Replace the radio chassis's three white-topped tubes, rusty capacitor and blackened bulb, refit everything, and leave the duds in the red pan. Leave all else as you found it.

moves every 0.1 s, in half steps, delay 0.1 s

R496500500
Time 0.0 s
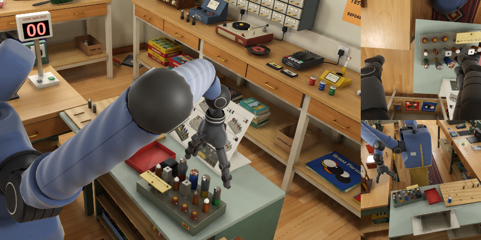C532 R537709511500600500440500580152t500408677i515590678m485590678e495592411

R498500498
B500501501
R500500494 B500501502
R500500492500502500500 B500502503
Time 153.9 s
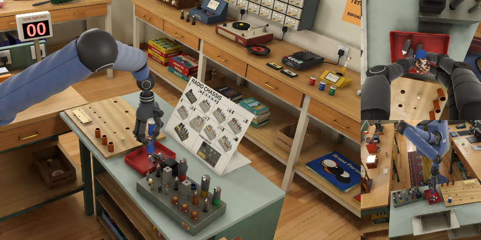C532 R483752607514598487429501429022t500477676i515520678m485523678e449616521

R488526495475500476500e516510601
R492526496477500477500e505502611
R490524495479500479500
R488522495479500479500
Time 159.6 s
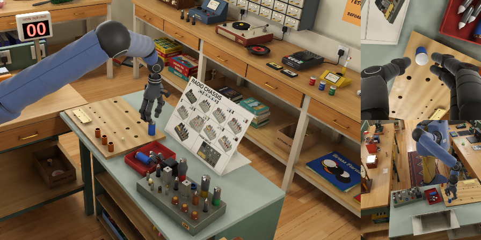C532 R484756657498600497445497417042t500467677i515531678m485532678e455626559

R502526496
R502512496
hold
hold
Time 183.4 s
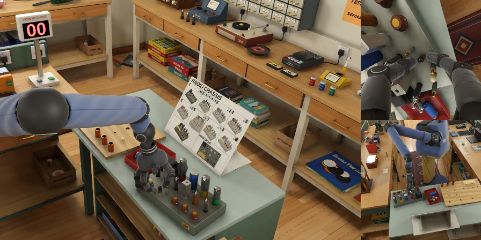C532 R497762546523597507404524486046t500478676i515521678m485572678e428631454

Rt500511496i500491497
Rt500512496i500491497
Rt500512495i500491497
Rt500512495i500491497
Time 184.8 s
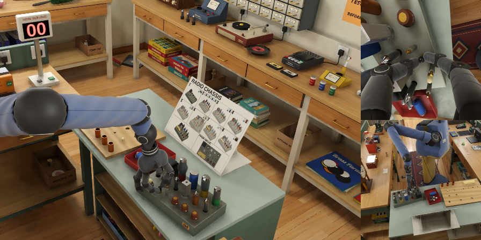C532 R497762546518597514415523453035t500486674i515514676m485572678e425631451

R499504490502410502500
R501504490502410502500
R501504490502408500500
R503504490502406500500e519472545
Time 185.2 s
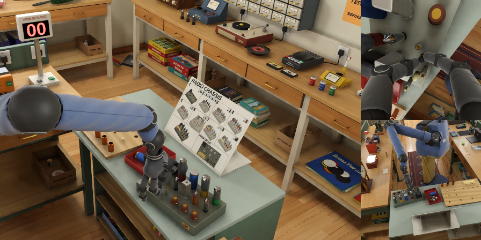C532 R496762545505597523463523410035t500486674i515514676m485572678e424627453

R505504490500408500500e526468560
R504506492500432500500
R502506496502470502500
R502504494
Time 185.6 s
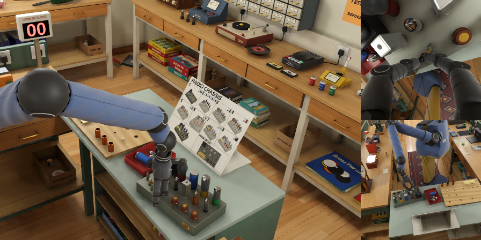C532 R496762544492597522517523404034t500487674i515515676m485572678e428622462

R502504494500500500500
hold
R502504496500500500500t500506497i500496499
Rt500494500i500504499
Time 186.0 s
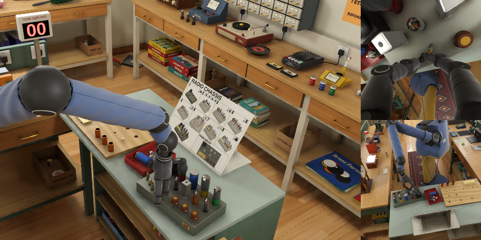C532 R496762544492597522518523404034t500487674i515515677m485572678e428622462

Rt500495499
Rt500496499i500504499
Rt500497500i500505501
R500504498t500498502i500503502
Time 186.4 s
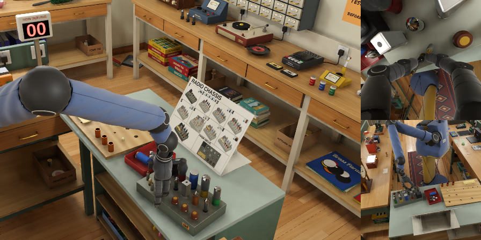C532 R496762544491597522518523404041t500482673i515519675m485572678e428622462

Ri500501502
R502504498t500498502
hold
Rt500499501
hold
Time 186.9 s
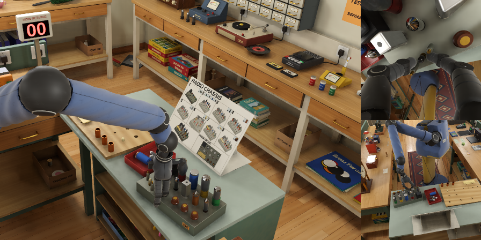C532 R496762544491597522518523404046t500478676i515521678m485572678e428622462

hold
R500504500500538500500
R498504502500578500500
R496502502500592500500
R498502504498592500500e494528470
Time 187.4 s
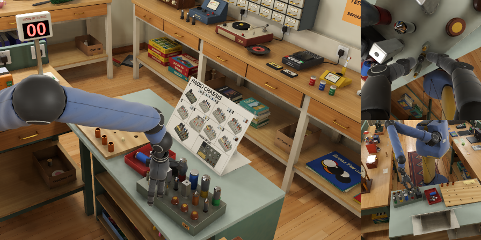C532 R496762545502597524473523407046t500478676i515521678m485572678e424627453

R502504506498590500500
R504506506500590500500
R504506504500588500500
R508506504498588500500t500498501
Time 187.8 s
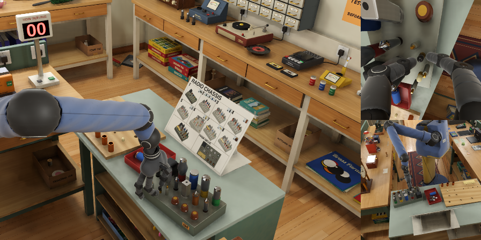C532 R496762546516597517420523444045t500479676i515521678m485572678e424631450

R506504504498588500500e536502536
R504504502498564500500
R504504500500528500500
hold
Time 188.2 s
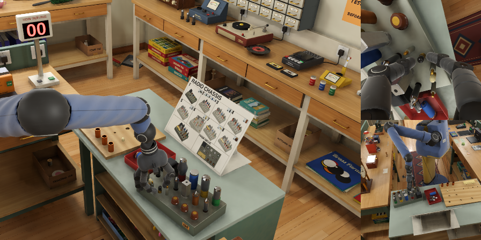C532 R497762546522597507404523486046t500478677i515521678m485572678e428632454

hold
Rt500502500i500498501
Rt500513495i500491497
hold
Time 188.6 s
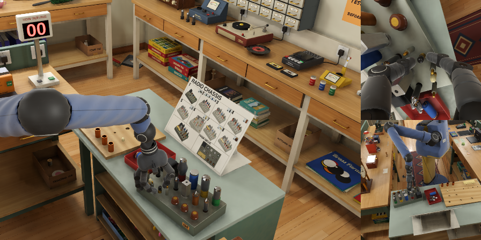C532 R497762546522597507404523485041t500481676i515518678m485572678e429632454

Rt500512496i500491497
R500502496t500511496i500491497
Rt500511495
hold
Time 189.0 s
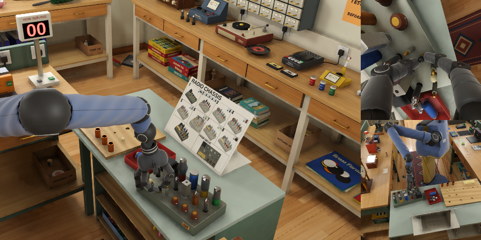C532 R497762547522597507404523485035t500486675i515515676m485572678e429632454

Ri500492496
hold
hold
R496502494500464500500
R495500492500426500500
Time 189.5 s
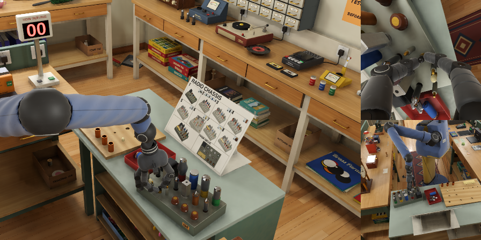C532 R497762547522597508404523482035t500486674i515515676m485572678e428632453

R495500488500412500500e483492489
R499502488500412500500e490492497
R499502488500412500500e496486508
R501502488500412502500e503480518
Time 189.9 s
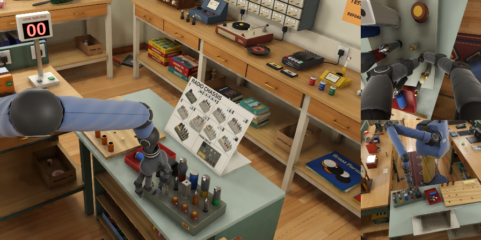C532 R496762546513597519435522428035t500486674i515515676m485572678e424630451

R503502488502410502500
R503502488502410500500
R505502488500408500500
R505502490500428500500
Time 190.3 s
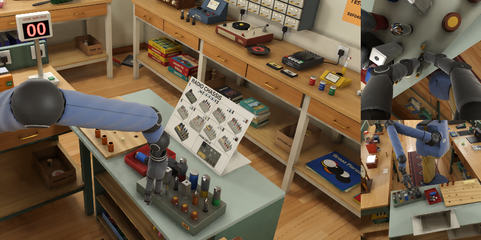C532 R496762544498597522494522403035t500486674i515515676m485572678e427623459

R504502492502466502500
R502502492
hold
R502502494500500500500
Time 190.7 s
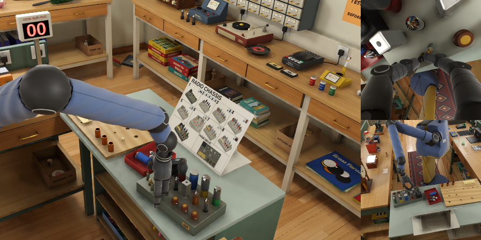C532 R496762544492597522518523404035t500486674i515515675m485572678e428622462

Rt500494500i500504499
Rt500495499
Ri500504499
Rt500497499i500505500
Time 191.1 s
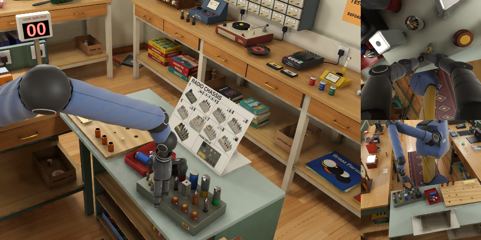C532 R496762543492597521518522404040t500482674i515517674m485572678e428621462

Rt500500501i500503501
hold
R502504498t500499502i500499501
Rt500498502i500498501
Rt500498502i500498501
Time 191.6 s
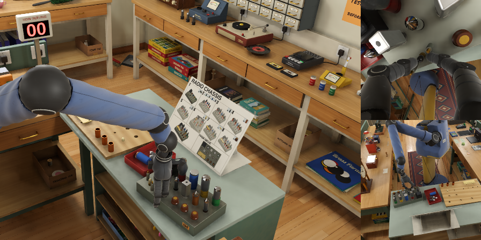C532 R496762543492597521518523404044t500479676i515520676m485572678e428621462

Ri500499501
Rt500499501i500500502
Ri500501502
Ri500501501
R502502500500520500500e499512486
R500502502500558498500
R500502502500584498500
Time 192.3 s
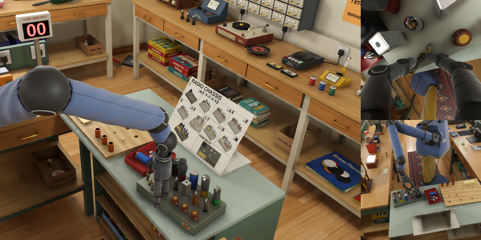C532 R496762544495597522506522403046t500478677i515520678m485572678e426625457

R498502504500592500500
R500502506500592500500
R504504506500590498500e505520488
R504504504500588498500
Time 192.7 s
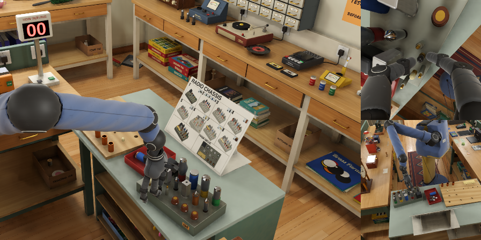C532 R496762545510597520443523421046t500478677i515520678m485572678e424630450

R504504502500588500500
R506504504500586500500
R506504504500578500500e534502536
R504504502500548500500
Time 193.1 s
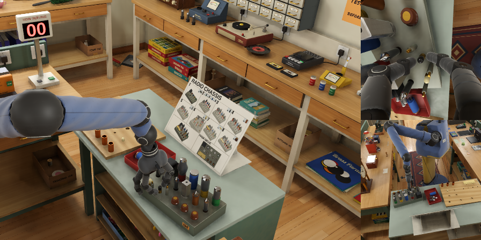C532 R497762546521597510407523472045t500478677i515520678m485572678e427632453

R502504498498518500500
hold
hold
hold
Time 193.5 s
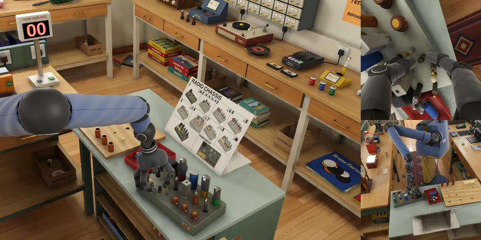C532 R497762546523597506404523486045t500478677i515520678m485572678e428632454

hold
Rt500512495i500491497
hold
Rt500511496i500491497
Rt500510496i500491496
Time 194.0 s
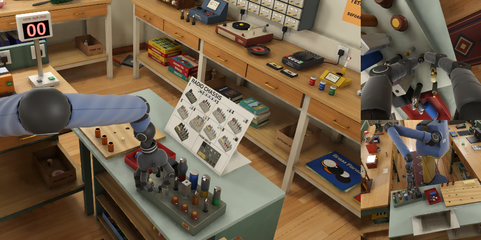C532 R497762546523597506404523486036t500485674i515515676m485572678e429632454

hold
hold
Ri500492497
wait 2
R498502494500462500500
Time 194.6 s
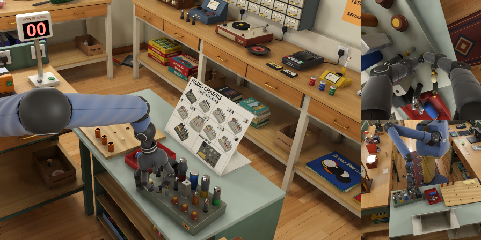C532 R497762546523597506404523486035t500485674i515514676m485572678e429632454

R496502494502426500500
R497500490502412500500e481498483
R499502490500410500500e488494493
R501502490500412500500e496488506
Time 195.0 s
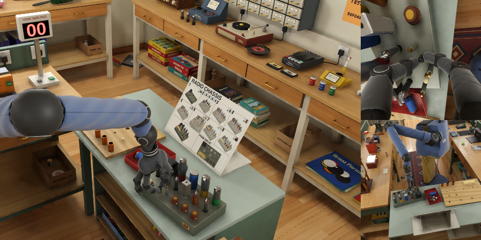C532 R496762546517597517424523440035t500485674i515514676m485572678e424631450

R501502490502412502500
R503502490502410502500
R505502490502410500500
R504502492502410500500e523468553
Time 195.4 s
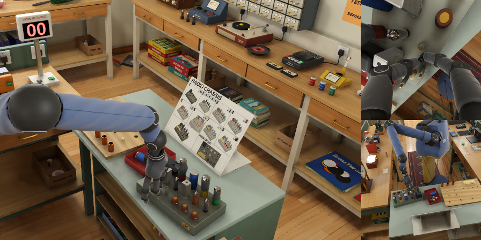C532 R496762545502597523478523405035t500486674i515514676m485572678e425626455

R504502492502428500500e523474550
R504504494502466500500
R502504496500492500500
hold
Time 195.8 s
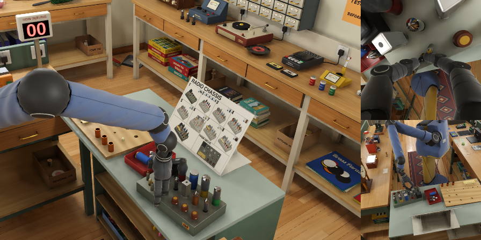C532 R496761544492597523517524404035t500486674i515514676m485572678e427623460

hold
Rt500494500i500504499
Rt500495499
Ri500504499
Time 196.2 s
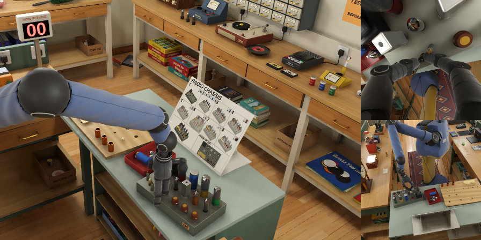C532 R496762544492597522517523404038t500483674i515516675m485572678e427623461

Rt500497500i500506501
Rt500498502i500503502
Rt500498503i500500502
Ri500499501
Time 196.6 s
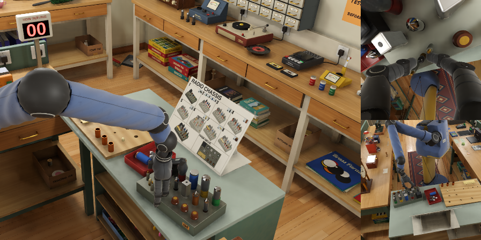C532 R496762544492597523517524404045t500479676i515520677m485572678e427623460

Rt500499501i500500501
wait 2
R500504500500540500500
R498504502500580502500
R498502502500590502500
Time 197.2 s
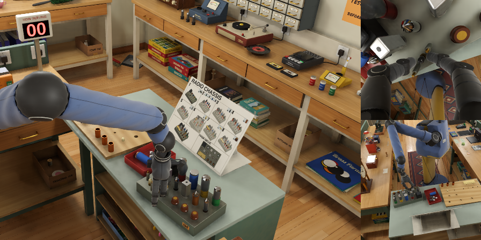C532 R496762544499597524488523403046t500478676i515521678m485572678e425626455

R500502504500588500500e494528472
R502504508500588500500
R502504506500588500500
R502504504498588500500e517510511
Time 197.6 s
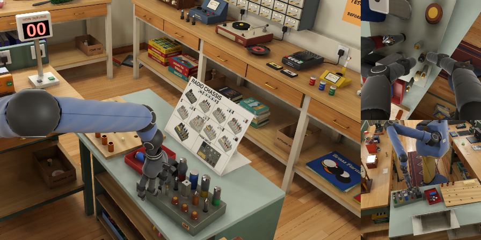C532 R496761546514597520431524432045t500479676i515521678m485572678e423631449

R506506504498588500500t500498501
R506506504500588500500
R506504502500564500500
R504502500500528500500
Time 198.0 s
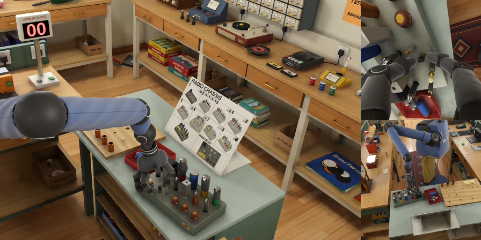C532 R497762547522597508404523483047t500477677i515521678m485572678e428633453

Rt500501500
R500504496
hold
hold
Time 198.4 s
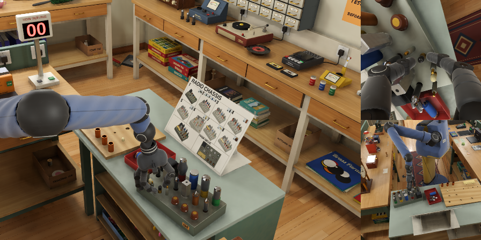C532 R497762546523597508404524485046t500478677i515521678m485572678e428632453

Rt500508499i500495500
Rt500512496i500491497
Rt500512495i500491497
Rt500513494i500491497
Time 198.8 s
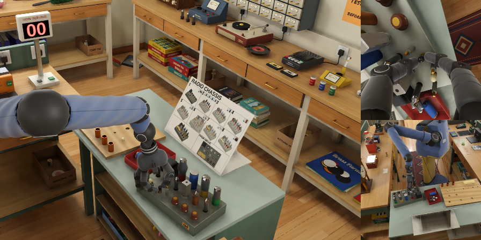C532 R497762547523597508404523485036t500485675i515515676m485572678e428632453

Rt500513494i500491497
Rt500513494
hold
hold
hold
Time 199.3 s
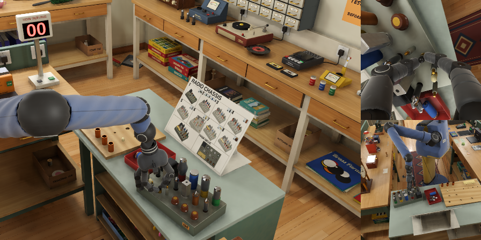C532 R497762547522597508404523485035t500487675i515515676m485572678e428632453

R498502494500466502500
R496502492500430502500e487496487
R497502490500416500500e485496485
R497502490502412500500e488492493
